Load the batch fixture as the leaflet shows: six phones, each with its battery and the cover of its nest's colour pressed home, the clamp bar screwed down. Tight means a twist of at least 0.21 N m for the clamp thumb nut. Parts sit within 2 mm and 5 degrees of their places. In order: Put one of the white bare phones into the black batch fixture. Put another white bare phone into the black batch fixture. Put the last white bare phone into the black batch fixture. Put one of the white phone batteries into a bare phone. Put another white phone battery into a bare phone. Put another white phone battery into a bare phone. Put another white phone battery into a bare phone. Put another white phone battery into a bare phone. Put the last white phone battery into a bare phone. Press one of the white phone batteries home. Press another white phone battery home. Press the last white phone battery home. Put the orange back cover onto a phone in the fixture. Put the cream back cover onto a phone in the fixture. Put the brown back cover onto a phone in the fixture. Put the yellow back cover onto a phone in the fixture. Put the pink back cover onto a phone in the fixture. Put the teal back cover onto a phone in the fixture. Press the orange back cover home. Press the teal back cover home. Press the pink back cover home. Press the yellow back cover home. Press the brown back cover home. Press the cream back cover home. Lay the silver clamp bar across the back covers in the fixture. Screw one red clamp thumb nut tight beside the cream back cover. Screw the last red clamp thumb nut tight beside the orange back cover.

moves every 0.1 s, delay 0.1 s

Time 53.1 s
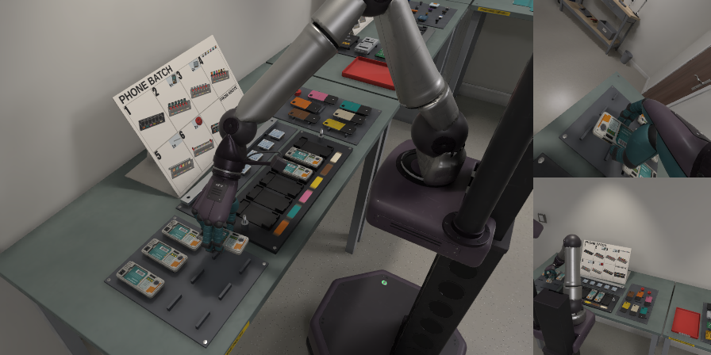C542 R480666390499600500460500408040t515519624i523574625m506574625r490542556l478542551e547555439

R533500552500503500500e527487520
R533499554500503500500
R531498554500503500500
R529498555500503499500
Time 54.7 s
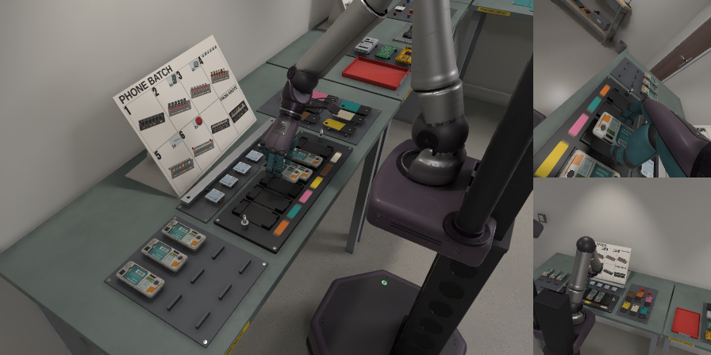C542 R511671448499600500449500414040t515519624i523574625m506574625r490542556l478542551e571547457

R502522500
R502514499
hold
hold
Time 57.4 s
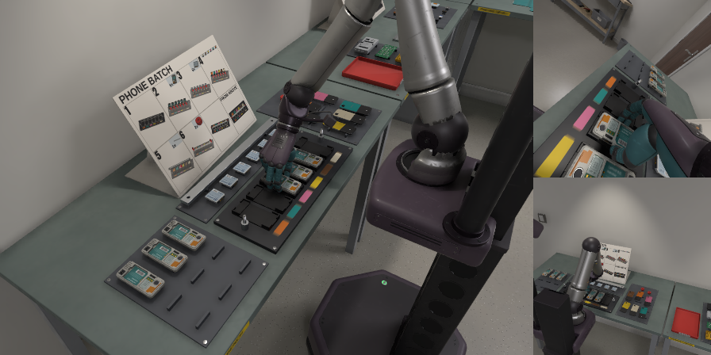C542 R511681449503600500448501414040t515519624i523574625m506574625r490542556l478542551e564553464

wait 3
R501499500
R501498500
R502498500
hold
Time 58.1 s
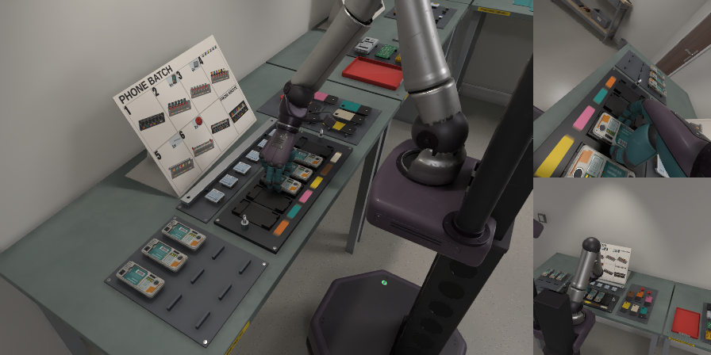C542 R511681449503600500448501414040t515519624i523574625m506574625r490542556l478542551e564553465

hold
hold
R501500500
R501500500500500499500
R501501500
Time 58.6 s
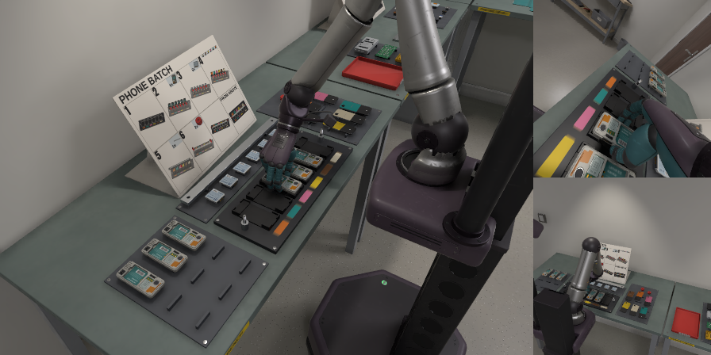C542 R511681449503600500448501414040t515519624i523574625m506574625r490542556l478542551e564553464

hold
hold
hold
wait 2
Rt501515497i499492499m500493499r500501500
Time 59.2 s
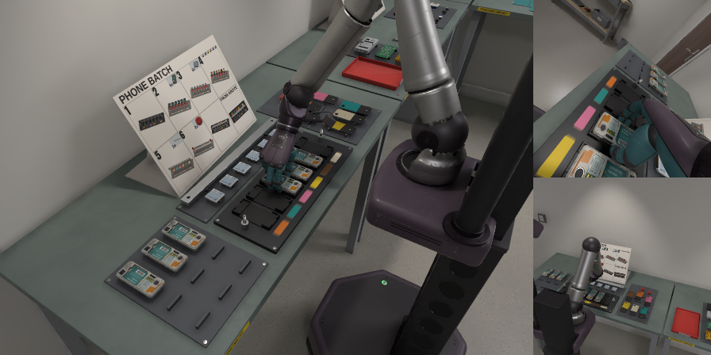C542 R511681449504600500448502414040t515519624i523574625m506574625r490542556l478542551e563553465

R501500500t500505500i500497500m500498500
Rt500499500i500501500m500501500r500499500
Rt500497500i500503500m500503500r500499500
Ri500503500m500503500
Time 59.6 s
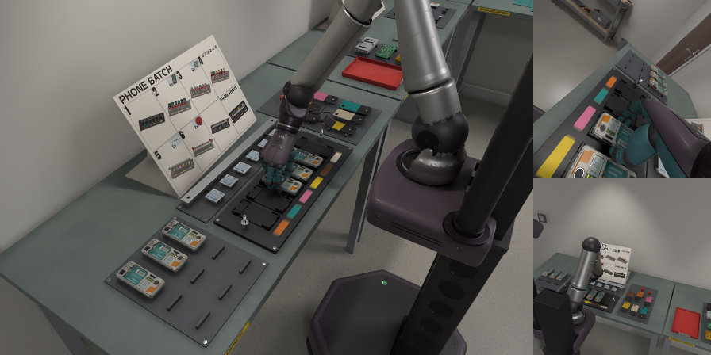C542 R511681449504600500448502414043t514517624i524575625m506575625r490542556l478542551e563553465

hold
Rt500499500r500500502l500499501
Ri500501500m500501500r500500504l500498504
Rr500499503l501497504
Rt501500500r500499506l501499505
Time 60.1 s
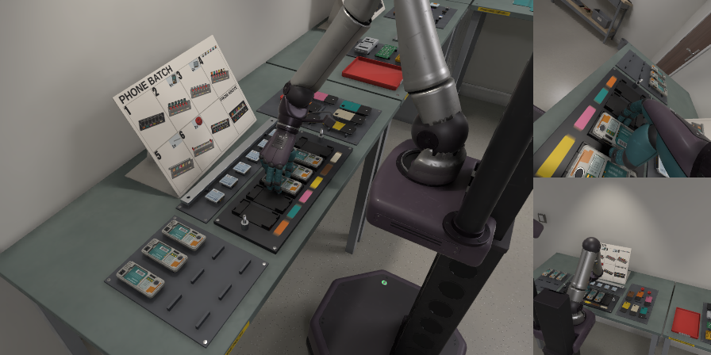C542 R511681449504600500448502414047t514515624i524577625m506577625r490542558l478541552e563553465

hold
Rr500499504l500500503
Rr500500502
Rr500500502l500500502
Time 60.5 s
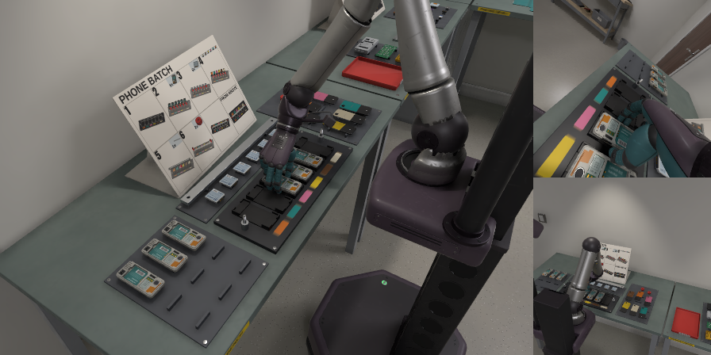C542 R511681449504600500448502414048t515515624i524578625m506578625r490540564l479539558e563553465

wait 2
R500495499
R500490499
R500480499
R500473499
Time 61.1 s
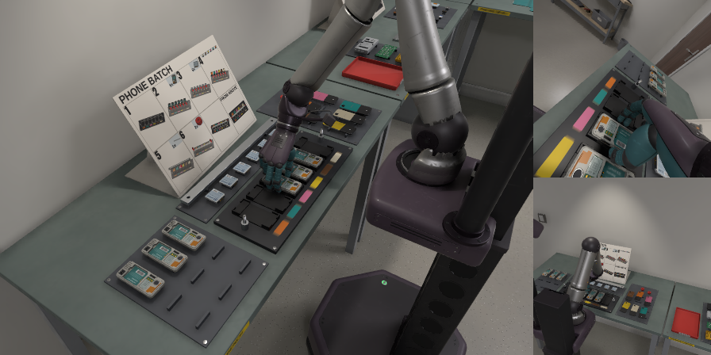C542 R511679449504600500448502414048t515515624i524578625m506578625r490540566l479539559e564552464

R498469497
R494469493
R487476486
R479485479
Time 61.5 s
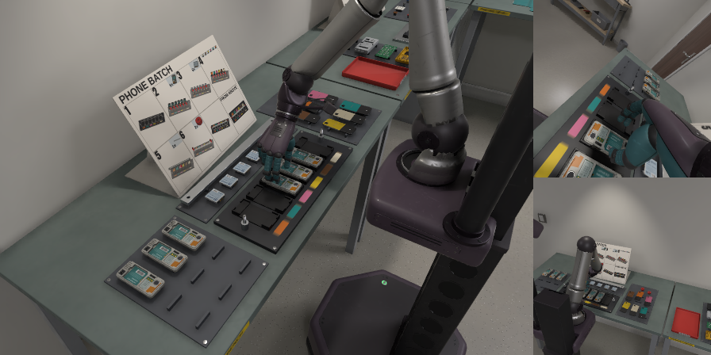C542 R510670447504600500448502414048t515515624i524578625m506578625r490540566l479539559e569548458

R472493472
R467497467
R463498463500500501500
R460497458e475508491
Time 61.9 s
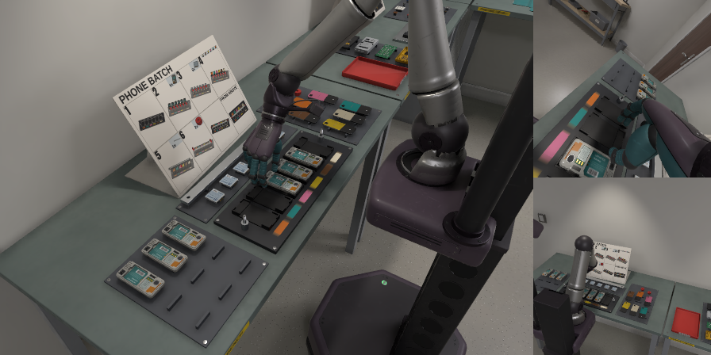C542 R500667438504600500448502414048t515515624i524578625m506578625r490540566l479539559e567548455

R457497456
R456498455
R455499456500500502500
R454500456t500497500i500503500m500503500
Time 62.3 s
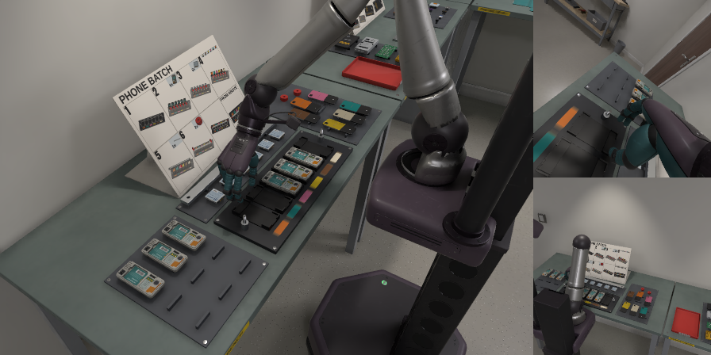C542 R486667424504600500448502414048t515515624i524578625m506578625r490540566l479539559e558551452

R455499456e468516482
R457498456
R457498455i500501500
R457498455500500502500
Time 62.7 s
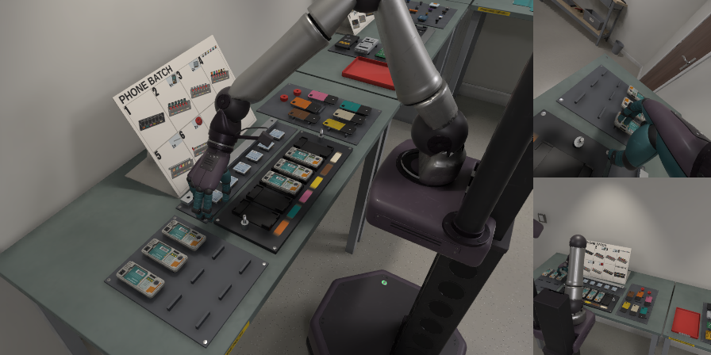C542 R471667409503600500449501414053t515513624i524581625m506581625r490540566l479539559e547556446

R458499456
R459500457e472522472
R458501457
R457501456
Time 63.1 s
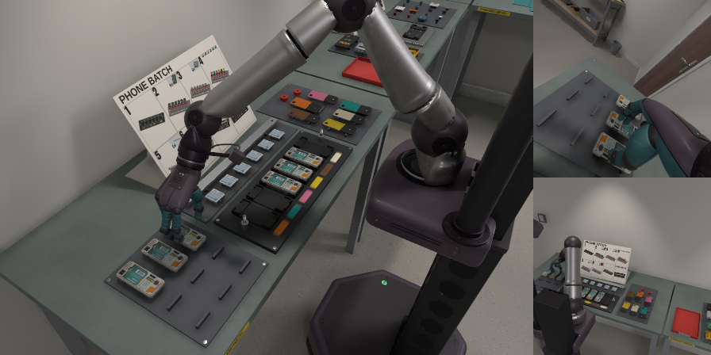C542 R456667395502600500449501414053t515512624i524581625m506581625r490540566l479539559e538563439

R458500457500500502500
R461499459
R467500464
R472504470
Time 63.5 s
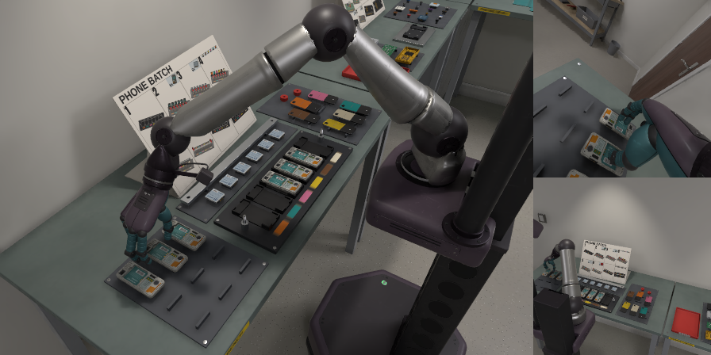C542 R442667381501600500449501414053t515512624i524581625m506581625r490540566l479539559e529572429

R479512478
R486520485
R494527492
R500529497
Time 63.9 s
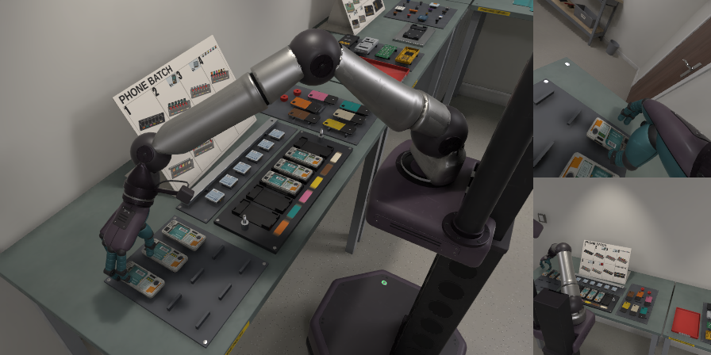C542 R435672374501600500449501414053t515512624i524581625m506581625r490540566l479539559e523581422

R502525499e493512497
R502518500
R501510500
hold
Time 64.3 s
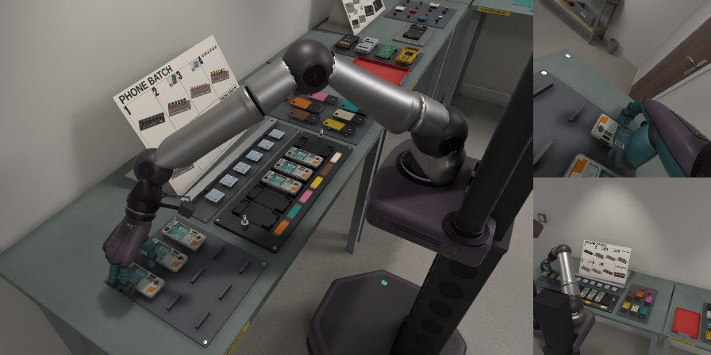C542 R435680373500600500449500414053t515512624i524581625m506581625r490540566l479539559e520585422

hold
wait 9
R501501500
R500503501
R499504501
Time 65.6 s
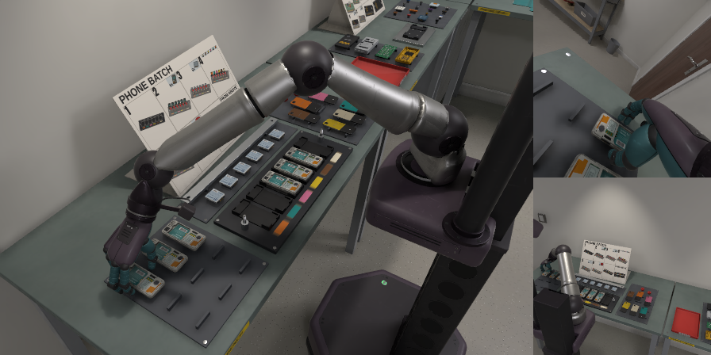C542 R435681373500600500449500414053t515512624i524581625m506581625r490540566l479539559e520586422

R499504502
hold
hold
hold
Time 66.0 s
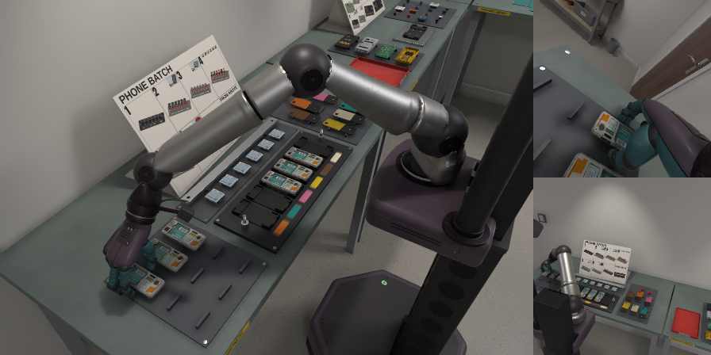C542 R434682373500600500449500414053t515512624i524581625m506581625r490540566l479539559e519587422

hold
Rt500505500i500495500m500495500
hold
Rt500505500i500495500
Rt500504500i500495500m500496500
Rt500504500i500495500m500496500
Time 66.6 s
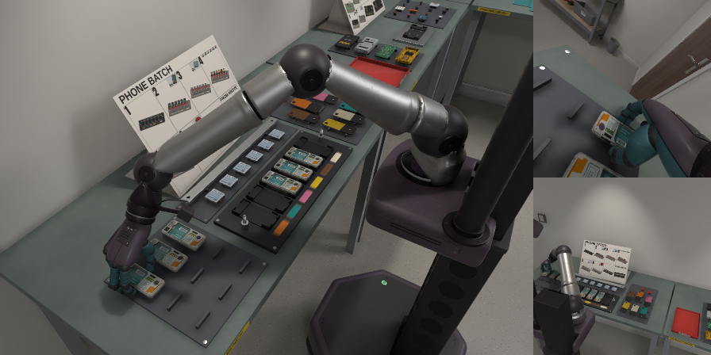C542 R434682373500600500449500414044t515517624i524576626m506576625r490540566l479539559e519587422

Rt500499500i500499500m500499500
Rt500507499i500497499m500498499r500500499l500500499
Rt501516497i499494498m500495498r500500497l500500497
Rt502522496i499490498m499492498l501500497
Rt502520496r500500497
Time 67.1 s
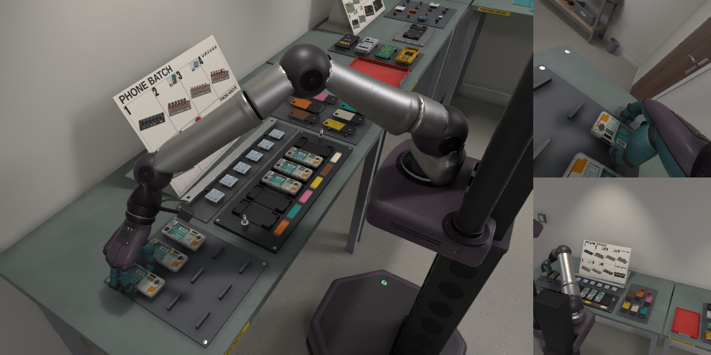C542 R434682373500600500449500414041t515518624i524574625m507574625r490540565l478539558e519587422

Rt502520496i499489498m500490498r500500497l501501498
Rl500500498
R501498500r500500497l500500498
R501494500l500500498
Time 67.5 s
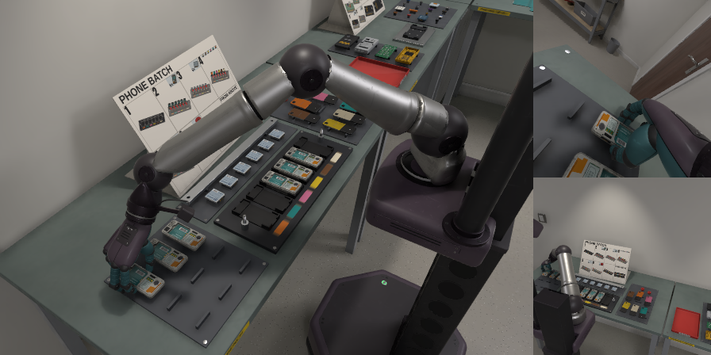C542 R434682373500600500449500414040t515519624i524574625m507574625r491540561l479540555e519587422

R500489500r499500497l500501498
R500483501
R501478501
R501472502r500501498l500501498
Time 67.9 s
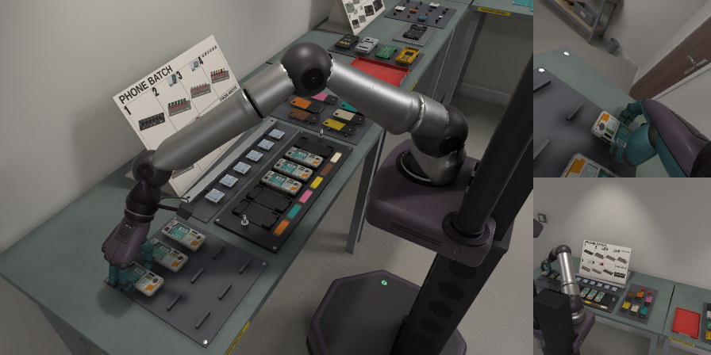C542 R434680373500600500449500414040t515519624i524574625m507574625r490540558l479541553e520586422

R502466503
R508466508
R515471513r500502499
R523480519
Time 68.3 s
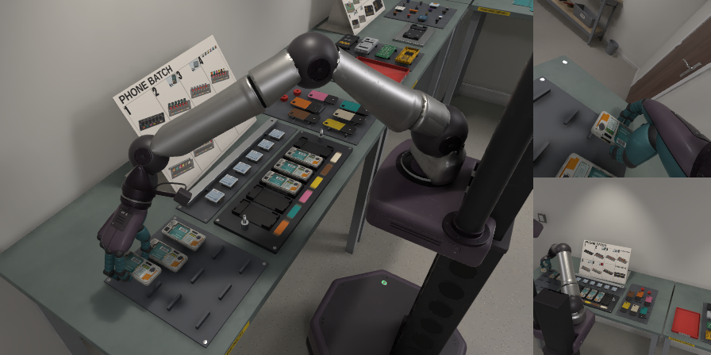C542 R434670374500600500449500414040t515519624i524574625m507574625r490541556l478542551e523581422

R529489523
R536495530
R541497535500500500500e525470522
R546498539
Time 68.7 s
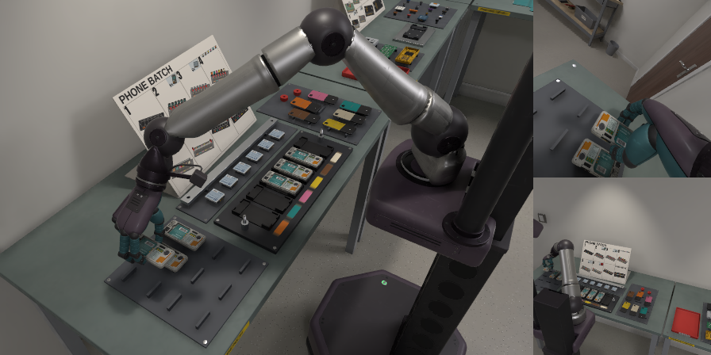C542 R442666381500600500449500414040t515519624i524574625m507574625r490543556l478542551e529572428

R549500540501500500500
R550501541501500500500
R549501542
R548501542
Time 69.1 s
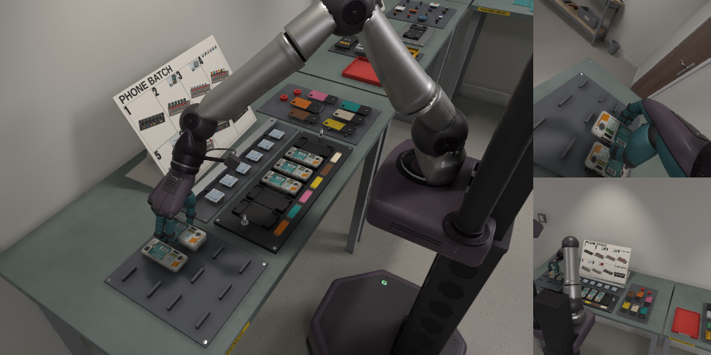C542 R457666394499600501448500414040t515519624i524574625m507574625r490543556l478542551e538562436

R547501543501500500500
R548500544
R550499544
R552499543500500500500e536483516
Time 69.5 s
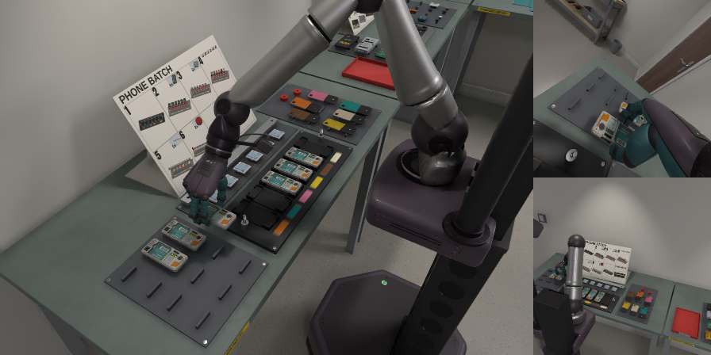C542 R472666408499600501448501414040t515519624i524574625m507574625r490543556l478542551e549555445

R552499543
R549500542
R545500541501500500500
R539502536
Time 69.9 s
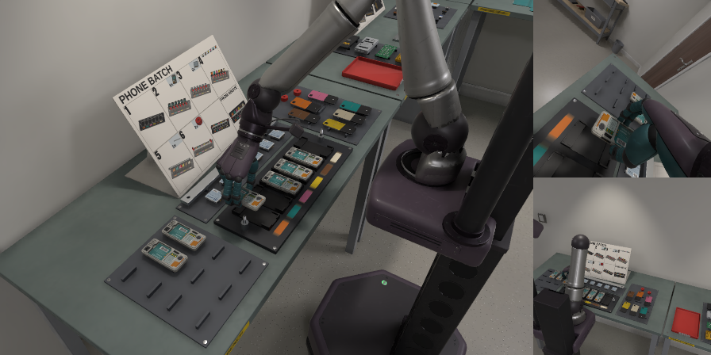C542 R489666422498600501448500415040t515519624i524574625m507574625r490543556l478542551e561550451

R533504531
R526510523
R519516516
R511522509
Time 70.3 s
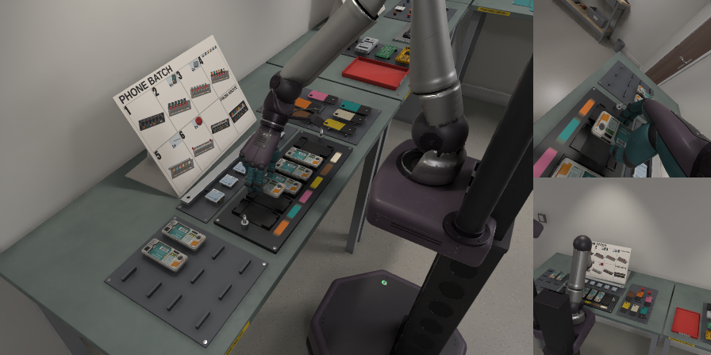C542 R500667433498600502448501415040t515519624i524574625m507574625r490543556l478542551e568547453

R505525503
R502523501
R501519500
R501511500
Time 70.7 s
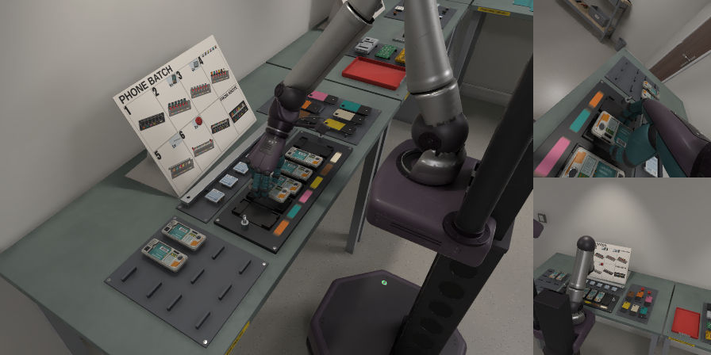C542 R502675435498600502448501414040t515519624i524574625m507574625r490543556l478542551e564550458

hold
R501501500
hold
hold
R501500501
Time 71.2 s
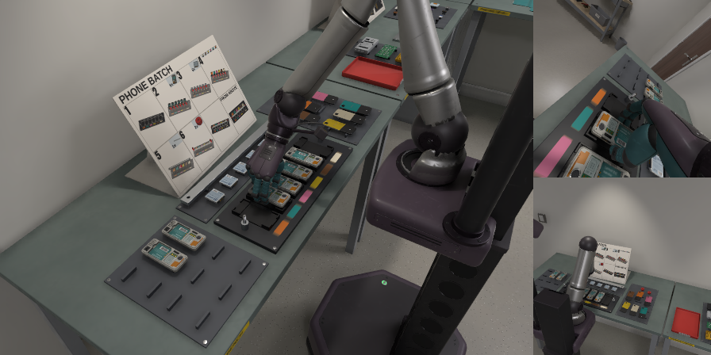C542 R502678435499600502448501414040t515519624i524574625m507574625r490543556l478542551e562552461

R501501501
hold
R500501501
hold
hold
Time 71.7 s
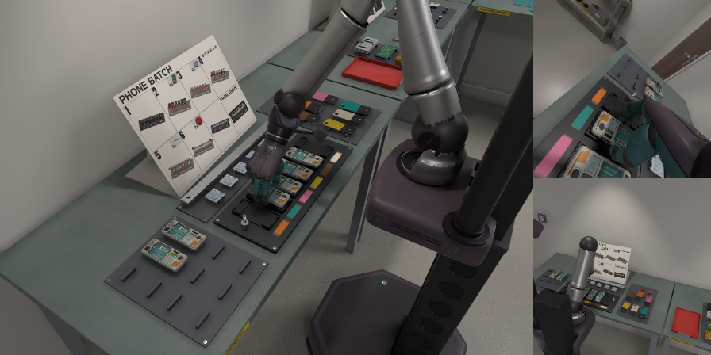C542 R502679435498600502448501415040t515519624i524574625m507574625r490543556l478542551e561552461

R501500500
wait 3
R502499500499500501500
hold
R502500500
